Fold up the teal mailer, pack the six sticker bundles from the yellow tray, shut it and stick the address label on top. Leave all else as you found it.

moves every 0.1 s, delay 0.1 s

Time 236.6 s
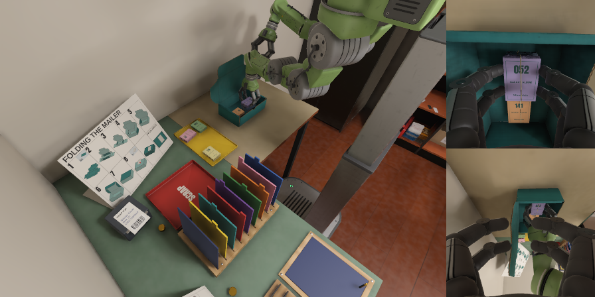C549 R552666567465585461571497429028t519478630i518522631m482522630r482478631e613614524 L539710528502600501572499430047t519532647i518469646m482469646r482532646e558622457

L500499499
hold
Lt500490498i500514497m500514497r500484497
Lt500497499i500505499m500505499r500495499
Lt500501500i500499500m500499500r500501500
Lt500501500i500499500m500499500r500501500
Lt500502500i500498500m500498500r500501500
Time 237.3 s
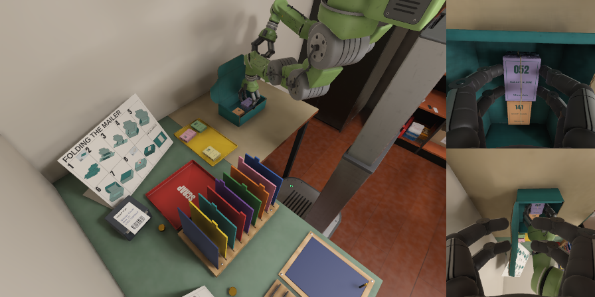C549 R552666567465585461571497429028t519478630i518522631m482522630r482478631e613614524 L539710529502600502572500431050t519534647i518468646m482468646r482533647e558622457

Lt500502500i500498500m500498500r500502500
Lt500505500i500494500m500494500r500506500
Lt500505500i500494500m500494500
Li500495500m500495500
hold
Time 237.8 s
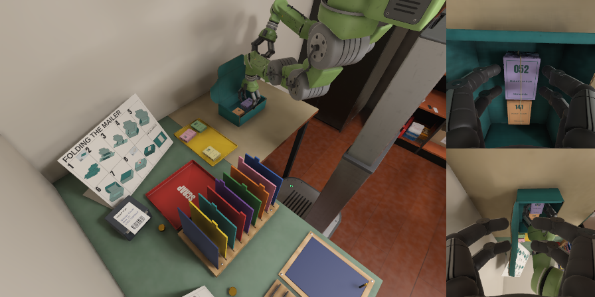C549 R552666567464585461571497429028t519478630i518522631m482522630r482478631e613614524 L539710529502600502572500431061t519539647i518462646m482462646r482539647e558622457

L500497498
L500485499e501499496
Re499502501 L499471497501501500500e501497492
L492462489500508500500e499497486
Re499500502 L483462479499518500500e496498482
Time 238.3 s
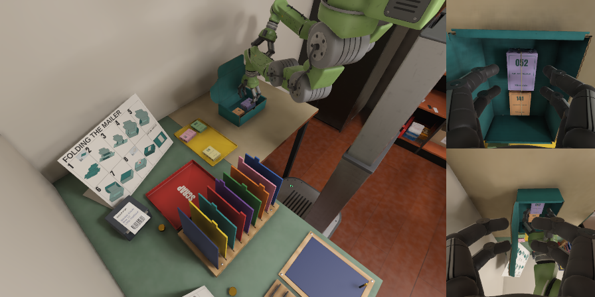C549 R552666567464585461571497429028t519478630i518522631m482522630r482478631e613614524 L539701528502600503570500429063t519540647i518461646m482461646r482540647e559622455

L473476469500528500500
L465492461499536500500
L462500457499539500500
L461501457499540500500
L462501457499539500500
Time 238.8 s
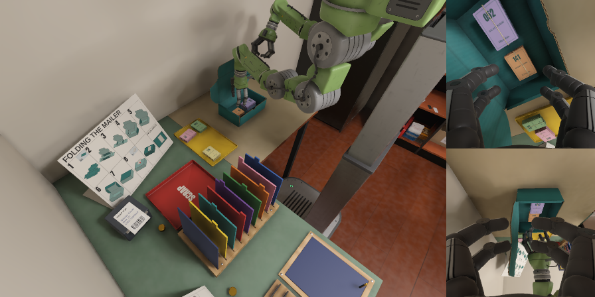C549 R552666567465585461571497429028t519478630i518522631m482522630r482478631e613614524 L523693507503600501518501402063t519540647i518461646m482461646r482540647e556625440

L462500458499539500500
L462500459499539500500
L463500461499539501500
L463502465500540501500
L463503471500539501500
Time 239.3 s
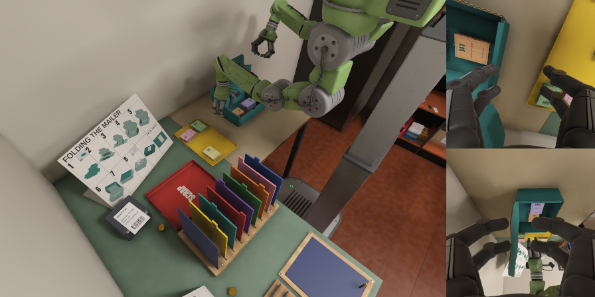C549 R552666567464585461571497429028t519478630i518522631m482522630r482478631e613614524 L501693484503600499446500416063t519540647i518461646m482461646r482540647e552630430

L463504476499539501500
L464504480499539501500
L464504483500539501500
L465505484500539501500
L465504484500540501500
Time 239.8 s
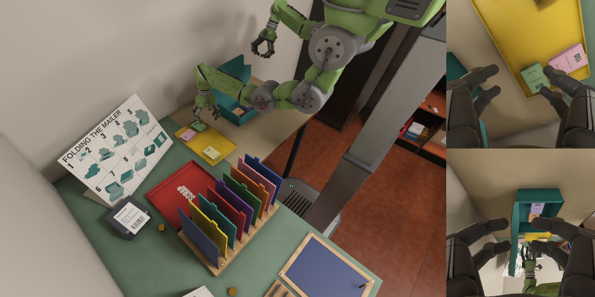C549 R552666567465585461571497429028t519478630i518522631m482522630r482478631e613614524 L478696471501600497403501475063t519540647i518461646m482461646r482540647e541631429

L465503485500540501500
L465504486500539501500e473494503
L466507486500538501500
L473515488500531501500
L481519492500522501500
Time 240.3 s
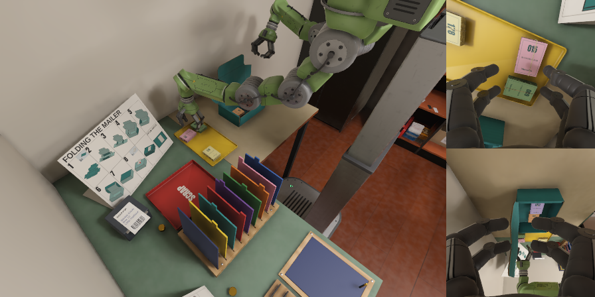C549 R552666566465585461571497429028t519478630i518522631m482522630r482478631e613615524 L456700464500600497411501546063t519540647i518461646m482461646r482540647e527628430

L491514495500511501500
hold
hold
hold
hold
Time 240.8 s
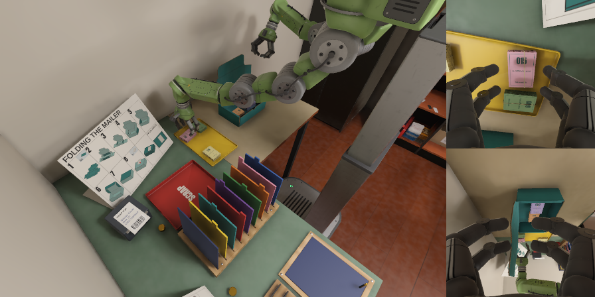C549 R552666566465585461571497429028t519478630i518522631m482522630r482478631e613615524 L452705462499600497419500559063t519540647i518461646m482461646r482540647e522626430

hold
L500500501
hold
hold
hold
